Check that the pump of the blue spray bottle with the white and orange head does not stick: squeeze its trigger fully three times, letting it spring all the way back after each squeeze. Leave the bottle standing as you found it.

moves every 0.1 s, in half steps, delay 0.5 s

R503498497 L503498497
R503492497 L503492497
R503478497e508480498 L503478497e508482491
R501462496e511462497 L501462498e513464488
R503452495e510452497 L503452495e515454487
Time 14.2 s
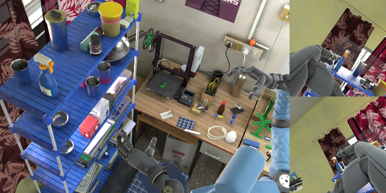C551 R615751473421513440441458569096t517487622i529606624m506607625r482607621e688831485 L511751407495523597597522499096t517513622i529394624m506393625r482393621e500802320

R503450497e506450498 L503450495e514454490
R503452497e504454499 L503452497e510456493
R501460498e504460499 L501458498e507460494
R502466499e506466498 L501464498e502464493
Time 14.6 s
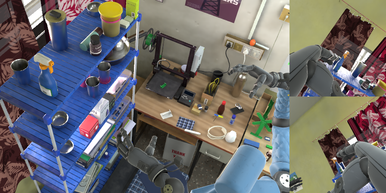C551 R614746473421513440441458569096t517487622i529606624m506607625r482607621e690826484 L510747408495523597597522499096t517513622i529394624m506393625r482393621e502797319

R503474497e508474500 L503476497e500472494
R503488495e506488498 Le500488494
hold
hold
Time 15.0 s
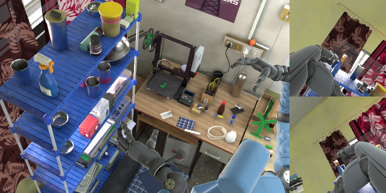C551 R615736473421513440441458569096t517487622i529606624m506607625r482607621e691816484 L511737407495523597597522499096t517513622i529394624m506393625r482393621e505787317

hold
hold
L486502508500496500500t500496501i500504501m500504500r500505500
L468510524501490498500m500505500
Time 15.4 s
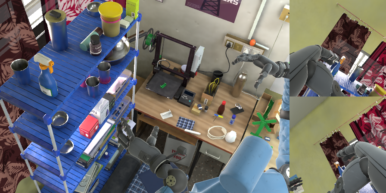C551 R615733473421513440441458569096t517487622i529606623m506607625r482607621e692813484 L511734407495523597597522499096t517513622i529394623m506393625r482393621e505784316

L448516543501486496500i500504501m500505500r500505500
L435520555500482494500t500494501i499506500m500505500r500505500
L428524559500480494500m500505500r500505500
L428524559502480493500t500489502i500504501m500502500
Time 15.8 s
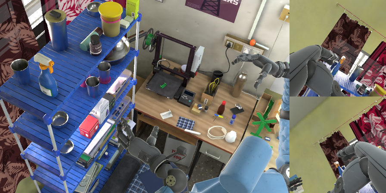C551 R615733473421513440441458569096t517487622i529606623m506607625r482607621e692812484 L509734409494523597598522501096t517512622i529395624m506394625r482394621e505784316

L430524559502480493500t500499500i500499500m500502500
L431522556500478494500i500499500
L432522558500478494500i500500499
L430524560502480493500
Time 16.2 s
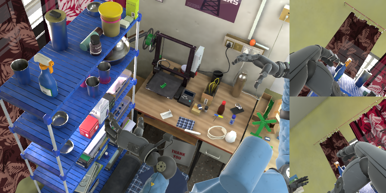C551 R614733473421513440441458569096t517487622i529606623m506607625r482607621e692812484 L495739420483524596597518513086t517505624i528403625m506401625r483402621e503780321

L430524560502480493500
L430524559501480496500e479478571
L430524559501480496500e475486578
L428526561502480493500e475492583
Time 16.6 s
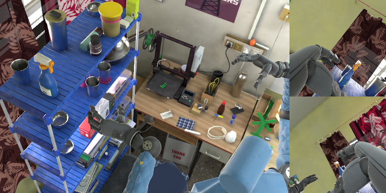C551 R614733473421513440441458569096t517487622i529606623m506607625r482607621e692812484 L478745434469525592595513529084t517503624i528403625m506403625r483403621e502772330

L432526560502480493500e480492587
L432528560500480494500e479498590
L435526561501480496500e480506594
L437528561503480495500e479516596
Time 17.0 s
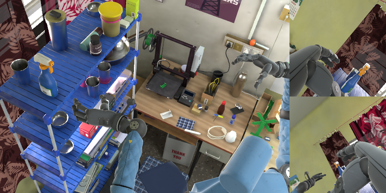C551 R615733473421513441441458569096t517487622i529606623m506607625r482607621e692812484 L461751448456527586590508543084t517503624i528403624m506403625r483403621e498767345

L445526552501482496500e485518588
L454522543501486496500e491518574
L469516530501490498500e494516558
L482510518502492499500e500510542
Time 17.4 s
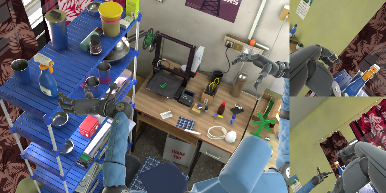C551 R614733473421513440441458569096t517487622i529606623m506607625r482607621e692812484 L445758463445529578582503556084t517504624i528403624m506403625r483403621e493767365

L494502508
L500498500500500500500
hold
hold
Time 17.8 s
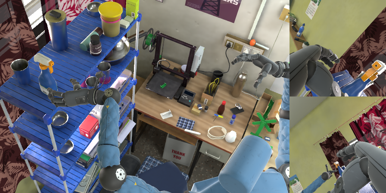C551 R614733473421513440441458569096t517487622i529606623m506607625r482607621e692812484 L433764473438531572575500566084t517504624i528403624m506403625r483403621e491771381

hold
hold
L505496496
L507494494
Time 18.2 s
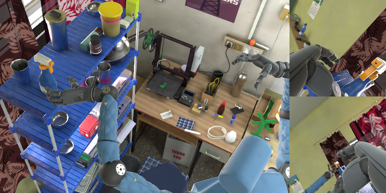C551 R615733473421513440441458569096t517487622i529606623m506607625r482607621e692812484 L432765474436531571574500567084t517504624i528403624m506403625r483403621e491771383

hold
hold
hold
hold
L492508507
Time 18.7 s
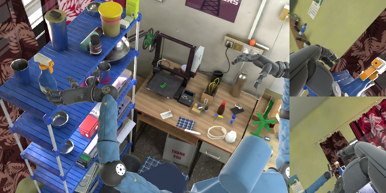C551 R614733473421513440441458569096t517487622i529606623m506607625r482607621e692812484 L432765474436531571574500567084t517504624i528403624m506403625r483403621e491771383

L480518518500502500500
L469530530500504500500e487528533
L461538539500504500500e485536542
L457544544
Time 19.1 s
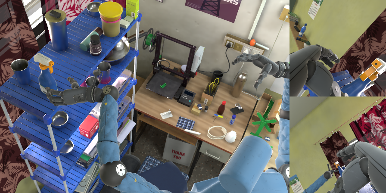C551 R614733473421513440441458569096t517487622i529606623m506607625r482607621e692812484 L432764474437531571574500567084t517504624i528403624m506403625r483403621e491771383

L461538543501502502500
L470532538
L476524530
L483516522
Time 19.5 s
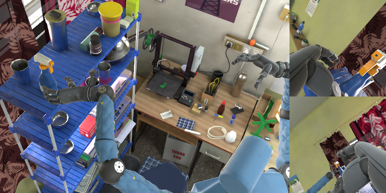C551 R615733473421513440441458569096t517487622i529606623m506607625r482607621e692812484 L425771481438531572576500565084t517504624i528403624m506403625r483403621e489776389

L490510516
L496504507
hold
L503496495
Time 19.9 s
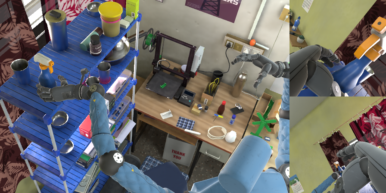C551 R614733473421513440441458569096t517487622i529606623m506607625r482607621e692812484 L417779490439531573576500564084t517504624i528403624m506403625r483403621e489781399

Lt500498500i500504500m500503500r500503500
Lt500492500i499510500m500508500r501508500
Lt500489500i499514500m500512500r501512500
Lt500489500i499513500m500512500r501512500
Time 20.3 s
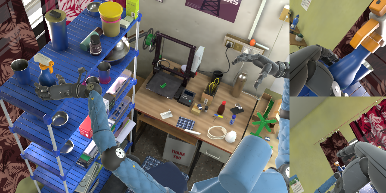C551 R614733473421513440441458569096t517487622i529606623m506607625r482607621e692812484 L415781493439531573576500564084t517504624i528403624m506403625r483403621e490782403

Lt500490500i499513500m500512500r501512500
Lt500490500i499512500m500512500r501512500
Lt500490500i500499500m500512500r501512500
Lt500503500m500509500r501512500
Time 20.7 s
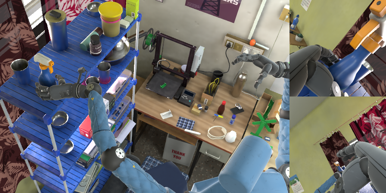C551 R615733473421513440441458569096t517487622i529606623m506607625r482607621e692812484 L415781493439531573576500564068t517496624i527413624m506411625r484411621e490782403

Lt500489499i499508499m500502499r500502500
Lt502473495i499517497m500504497r500503499
Lt503460490i498522495m500506497r500499499
Lt503463491m500508498r500506498
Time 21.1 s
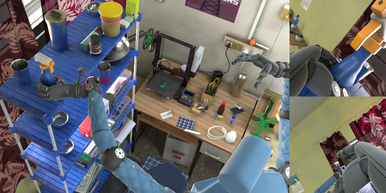C551 R614733473421513440441458569096t517487622i529606623m506607625r482607621e692812484 L414781493438531573576500565049t517488624i526423625m506424625r485426621e490782403

Lt503462490i498522495m500512497r500506499
hold
hold
hold
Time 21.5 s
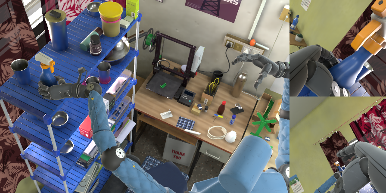C551 R615733473421513440441458569096t517487622i529606623m506607625r482607621e692812484 L415781493439531573576501564046t517487624i526424624m506424624r485426621e490782403

hold
hold
L502496493
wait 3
Rm500499500
Rm500485500r501492501
Rm500453486r503463497
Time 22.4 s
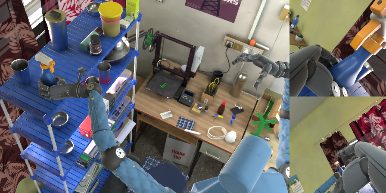C551 R615733473421513440441458569096t517487622i529606623m506607625r482607621e692812484 L415781493439531573576500565045t517487624i526425625m506425624r485426621e490782403

Ri500499500m500446466r505438472
Rm500460455r504448451
Rm500483466r501474456
hold
Rr500499493
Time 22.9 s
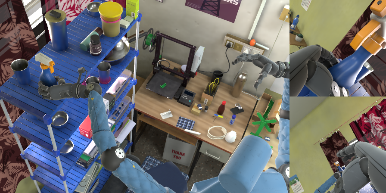C551 R614733473421513440441458569096t517487622i529606623m506596625r483601622e692812484 L415781493439531573576500565045t517487624i526425625m506425624r485426621e490782403

Rr500500495
Rt500505502i499490502m500500499r500501496 L505488496500504500500t505462489
Rt500511502 L507476496500508500500
Ri499492501r500500499 L524462497502512499500
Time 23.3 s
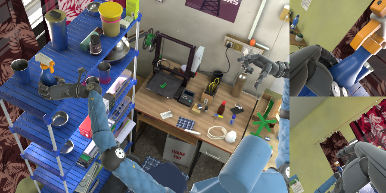C551 R614733473421513440441458569071t517487622i529605624m506545578r487540574e692812484 L415781493439531573576500565045t517487624i526425625m506425624r485426621e490782403

Rt500503501i500493500r500500499 L548456500502516499500
R504500499498502499500t500513502i499482500m500500498r500500497 L575458505500520500500
R497504505494508495500t500501500i500499500m500499500r500500499 L594470507501526502500
R486510515491516492500t500513500i499492500m500500498r500500499 L605482510501530502500
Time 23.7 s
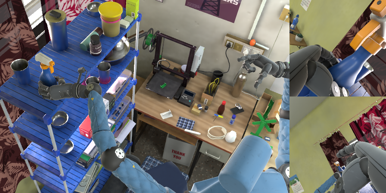C551 R614733473421513440441458569065t517490623i528599625m506544575r487540568e692812484 L415781493440531574578500563045t516486624i526425625m506425625r485426621e490782401

R473514521486524488500t500495498i501510499m500500501r500500501 L605490510500530500500
R465514523483528484500r500500501 L604496513500530500500
R464516525485530484500t500493499 L604500513500530500500
R464516525485530484500 L603504511499530498500
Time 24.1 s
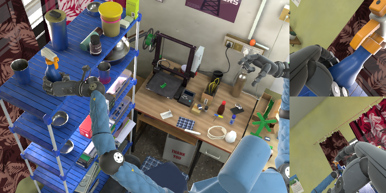C551 R613734474420513441442459570045t517502625i527584626m506544574r487540565e693812483 L426773494451531581585500552045t517486623i526424625m506425625r485426621e489777394

R465516523483528484500 L603504511499530498500
R465516523483528484500 L605506510500530500500
R465516523483530484500 L605508510500530500500
R465518521483528484500 L603512509502530499500
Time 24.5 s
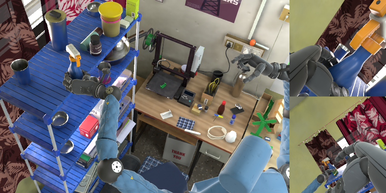C551 R606737479412516455452473584052t517500624i528593625m506544575r487540566e695806482 L450773498470531590595501531045t517486623i526424625m506425625r485426621e488776386

R463518522485528484500 L603514509502530499500
R461518522485530484500 L601516510500530500500
R462518520483530484500 L601516510498530501500
R462518520483528484500 L603518509500528500500
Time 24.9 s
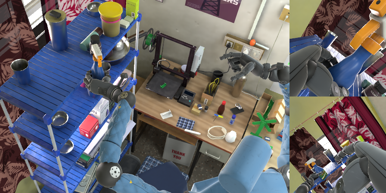C551 R597742486407523473470490595054t517499624i528594625m506544575r487540566e692798480 L473775501491531595600500509045t517486623i526424625m506425625r485426621e487776384

R462518520485528484500 L603518509500528500500
R461520518485528484500 L603520509500530500500e498512530
R461520516483528484500 L601522510500530500500e494522535
R459520516483528484500 L598524508500530500500e501518537
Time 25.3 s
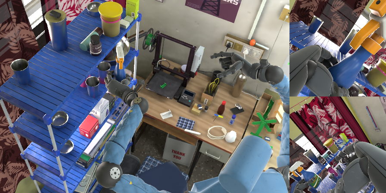C551 R588747493406532490491505599054t517499624i528594625m506544575r487540566e685789479 L496779504513530594599500486045t517486623i526424625m506425625r485426621e488775384

R458522515483528484500 L598522508500530500500e502520541
R462522511485526486500 L592520508500528500500e504518541
R469518507488524487500 L579518506500524500500
R478514504491518490500e455478474 L563514502500518500500
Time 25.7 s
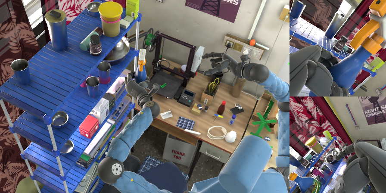C551 R579752498410543505514518597054t517499624i528594625m506544575r487540566e673780475 L520785507533531589594500465045t517486623i526424625m506425625r485426621e488777390

R485510500494512493500e470480478 L548510500500514500500
R493504498496508495500e479488485 L533504499t506463490i498523494r500507498
R501500498 L516498497502504499500
hold
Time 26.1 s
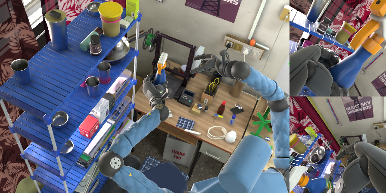C551 R569758503418555516536527589054t517499624i528594625m506544575r487540566e658774470 L540791510552531580584500446045t517486623i526424625m506425625r485426621e489780398

L501496498500500500500
hold
hold
hold
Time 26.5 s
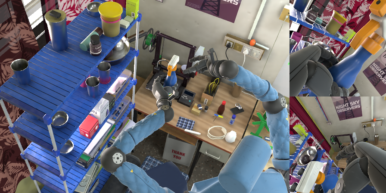C551 R566760503423560521545529585054t517499624i528594625m506544575r487540566e654771466 L549793510558531575579500439045t517486624i526424625m506425625r485427621e490780401

R507494494 L505494496
L506494498
R507496496
hold
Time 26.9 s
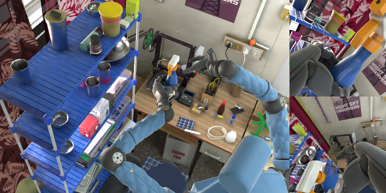C551 R566760504423560521545529585054t517499624i528594625m506544575r487540566e654771466 L549793510559530575579500438045t518486624i526424625m506425625r485427621e490780401

hold
hold
R493502496500502500500
R479510498498504501500
R465518502499506502500
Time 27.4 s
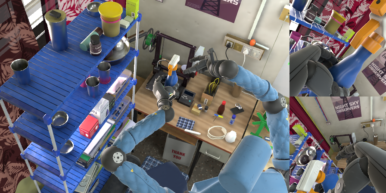C551 R566760503423560521545529585054t517499624i528594625m506544575r487540566e654771466 L549793510559530575579500438045t518486624i526424625m506425625r485427621e491780401

R457524504501508502500 Lt503462490r500505499
R460526506
R468524505500504500500e470506490
R476520505e480498487
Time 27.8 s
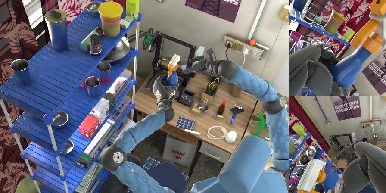C551 R564761504423560521546529584054t517499624i528594625m506544575r487540566e652771466 L550793510559530575579500438045t518486624i526424625m506425625r485427621e490780401

R484514503e486496488
R490510503e489498493
R494506500e490498495
R498502499
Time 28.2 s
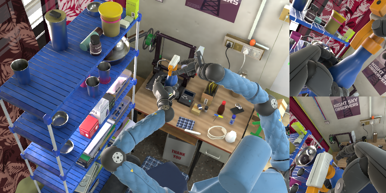C551 R554767506424560525550530582054t517499624i528594625m506544575r487540566e644773464 L549793510559530575579500438045t517486624i526425625m506425625r485426621e491780401

hold
hold
Rt500502500i500496500
Rt500508500i499490500
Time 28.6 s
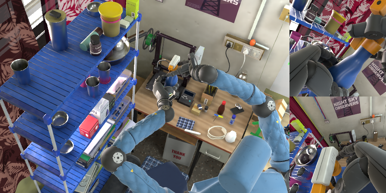C551 R550770507424560525550529582054t517499624i528594625m506544575r487540566e642772462 L549793510559530575579500438045t516486624i526425625m506425625r485426621e491780401

Rt500511500i499487500 Lt506463490
Rt500511500i499487500
Rt500498500i499488500
Rt500505500i499494500
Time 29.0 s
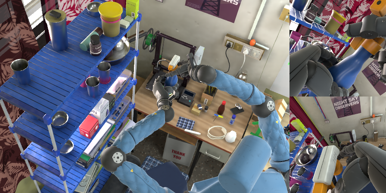C551 R550770507424560525550529582053t517499624i528593625m506544575r487540566e642772461 L549793510559530575579500438045t516486624i526425625m506425625r485426621e491780401

Rt502521498i499482497m500500497r500500498
Rt503538494i498471492r500500497
Rt504539492i497466489m500500497
Rt505536490i497463486m500500497r500500497
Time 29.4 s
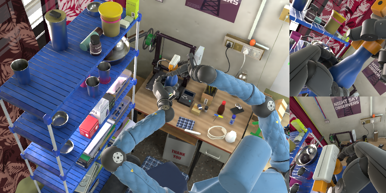C551 R550770507424560525550529582039t516506624i527580625m506544575r487540566e642772462 L549793510559530575579500438045t517486624i526425625m506425625r485426621e491780401

Ri497462485m500500497r500500497
Rm500500497r500500497
Ri497463486m500500497r500500497
Rt505523494i498471491
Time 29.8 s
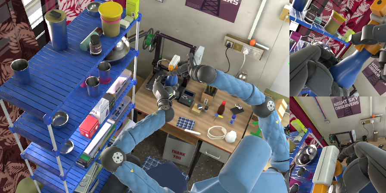C551 R550771507424560525550529581024t515519623i526575624m506544572r487540564e642772462 L549793510559530575579501438045t517487624i526425625m506425625r485426621e491780401

Rt502508499i499490498m500500501r500500501
Rt500499500i500501500m500500502
Ri500501500
Rt501501500i500499500
Rt501503500i500497500
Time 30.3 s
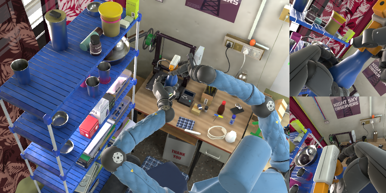C551 R550771507424560526551529581023t514520623i526575624m506544567r487540559e642772461 L549793510558530576579501439045t517487624i526425625m506425624r485427621e491780401

Rt501500500i500501500m500500501r500500501
Rt503493500i501506500m500500503r500500503
Rt504488500i501512500m500500504r500500504
Rt504487500m500500504r500500504
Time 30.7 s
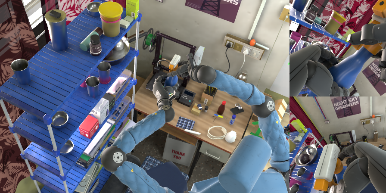C551 R550770507424560525550529582034t513512623i527582625m506544569r487540561e642772461 L549793510558530575579500439045t517487624i526425625m506425624r485427621e491780401

Rt502493500i500503500
Rt500499500
Rt499503500m500500501r500500501
hold
